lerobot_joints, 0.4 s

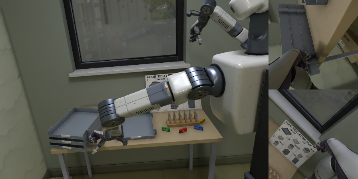R joints 95 12 -50 81 51 -112 50, 609 -47 553, 0 0 -100, 100 0 0, 96, tips 15 -12 123, 21 106 124, 4 106 125, -13 107 122, -28 104 102. L joints 35 71 -81 79 -6 -51 62, 459 669 30, -8 78 -62, -99 -10 -1, 72, tips 15 12 123, 15 -105 124, 6 -43 74, -10 -40 66, -22 -39 59. Torso joints 755. Base. Camera -581 562 761, 92 -15 -36, -19 -98 -8
{"right_j1.pos": 95.1, "right_j2.pos": 12.3, "right_j3.pos": -50.3, "right_j4.pos": 81.0, "right_j5.pos": 51.4, "right_j6.pos": -111.7, "right_j7.pos": 49.8, "right_grip.pos": 100, "right_thumb_x.pos": 14.9, "right_thumb_y.pos": -12.0, "right_thumb_z.pos": 123.1, "right_index_x.pos": 21.1, "right_index_y.pos": 105.6, "right_index_z.pos": 124.2, "right_middle_x.pos": 3.9, "right_middle_y.pos": 106.2, "right_middle_z.pos": 125.3, "right_ring_x.pos": -12.6, "right_ring_y.pos": 106.7, "right_ring_z.pos": 121.6, "right_little_x.pos": -28.2, "right_little_y.pos": 104.4, "right_little_z.pos": 102.2, "left_j1.pos": 35.0, "left_j2.pos": 70.9, "left_j3.pos": -80.7, "left_j4.pos": 79.0, "left_j5.pos": -6.5, "left_j6.pos": -51.4, "left_j7.pos": 62.2, "left_grip.pos": 75, "left_thumb_x.pos": 15.1, "left_thumb_y.pos": 12.3, "left_thumb_z.pos": 123.0, "left_index_x.pos": 15.1, "left_index_y.pos": -105.3, "left_index_z.pos": 123.6, "left_middle_x.pos": 6.1, "left_middle_y.pos": -43.2, "left_middle_z.pos": 74.5, "left_ring_x.pos": -10.0, "left_ring_y.pos": -40.2, "left_ring_z.pos": 66.3, "left_little_x.pos": -21.7, "left_little_y.pos": -38.8, "left_little_z.pos": 59.4, "t1.pos": 755.2, "forward.pos": 0.0, "left.pos": 0.0, "turn_left.pos": 0.0}

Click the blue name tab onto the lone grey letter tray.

{"right_j1.pos": 95.1, "right_j2.pos": 12.3, "right_j3.pos": -50.3, "right_j4.pos": 81.0, "right_j5.pos": 51.3, "right_j6.pos": -111.7, "right_j7.pos": 49.8, "right_grip.pos": 100, "right_thumb_x.pos": 14.9, "right_thumb_y.pos": -11.9, "right_thumb_z.pos": 123.1, "right_index_x.pos": 21.1, "right_index_y.pos": 105.6, "right_index_z.pos": 124.2, "right_middle_x.pos": 3.9, "right_middle_y.pos": 106.2, "right_middle_z.pos": 125.3, "right_ring_x.pos": -12.6, "right_ring_y.pos": 106.7, "right_ring_z.pos": 121.6, "right_little_x.pos": -28.2, "right_little_y.pos": 104.3, "right_little_z.pos": 102.2, "left_j1.pos": 30.8, "left_j2.pos": 75.4, "left_j3.pos": -80.7, "left_j4.pos": 75.9, "left_j5.pos": -10.7, "left_j6.pos": -44.4, "left_j7.pos": 69.0, "left_grip.pos": 72, "left_thumb_x.pos": 15.0, "left_thumb_y.pos": 12.0, "left_thumb_z.pos": 123.1, "left_index_x.pos": 14.6, "left_index_y.pos": -101.8, "left_index_z.pos": 124.9, "left_middle_x.pos": 6.4, "left_middle_y.pos": -43.9, "left_middle_z.pos": 75.1, "left_ring_x.pos": -10.6, "left_ring_y.pos": -40.9, "left_ring_z.pos": 66.6, "left_little_x.pos": -21.3, "left_little_y.pos": -39.5, "left_little_z.pos": 59.8, "t1.pos": 755.2, "forward.pos": -0.2, "left.pos": 0.0, "turn_left.pos": 0.0}
